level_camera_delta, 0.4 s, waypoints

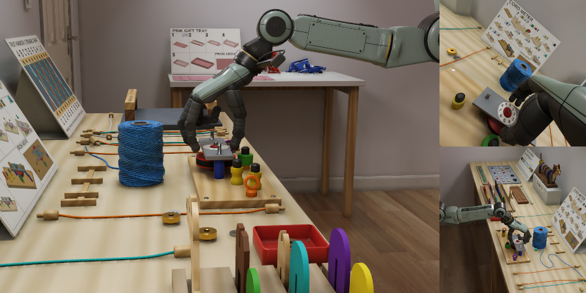R -9 246 1175, 0 100 0, -99 0 -11, 62, tips 19 16 148, 31 96 150, 8 96 150, -13 49 79. Camera 318, 0 21 98, 100 -1 0

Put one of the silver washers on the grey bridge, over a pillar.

R500472497500500500501t500500500i500500500m500500500r500500500
